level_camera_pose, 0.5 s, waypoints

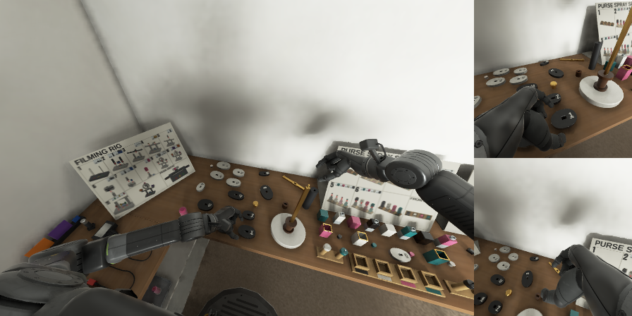R 289 404 374, -56 82 14, 23 -1 97, 31, tips 15 15 124, 15 78 126, 6 44 74, -10 40 66, -21 39 59. L 5 619 277, 51 85 -14, -28 0 -96, 38, tips 15 -10 124, 15 -83 125, 7 -44 74, -10 -40 66, -21 -39 59. Base. Head 15 42. Camera 1439, 0 67 74, 100 0 0
R572601343444582514523499597031t500500500i500500500m500500500r500500500l500500500 L501655319551585486472500404038t500500500i500500500m500500500r500500500l500500500 B500500500 E500500

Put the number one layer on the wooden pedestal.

R572601344444582514523499597031t501500500r500501500 L509664321550585485471500404038m500500499r500500499l499500500 E501500
